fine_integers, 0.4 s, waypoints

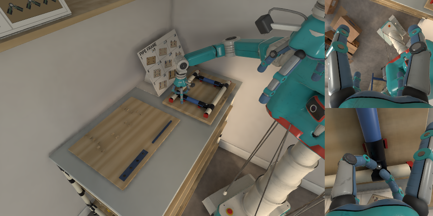R 253 -630 848, -4 6 -100, 89 -45 -6, 12, tips 0 -14 110, 94 0 111, 0 11 109, -94 0 110. L 417 -17 1390, 0 0 -100, 0 -100 0, 126, tips 0 73 123, 73 0 123, 0 -73 123, -73 0 123. Base. Camera 770 129 1616, -33 -64 -70, -89 45 0
25322,-62973,84842,-26143,-16121,-31,1181,0,-1434,10968,9382,0,11069,0,1087,10903,-9432,0,11031,41703,-1729,139043,-31403,6,58,12610,0,7271,12312,7280,0,12308,0,-7279,12309,-7280,0,12308,0,0,0

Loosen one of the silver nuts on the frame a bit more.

25280,-62940,84681,-26133,-16113,-22,0,0,-415,10371,8929,0,11448,0,-435,9861,-8955,0,11388,41716,-1763,139040,-31400,4,70,12610,0,7273,12311,7281,0,12307,0,-7280,12308,-7280,0,12308,2,-12,-3
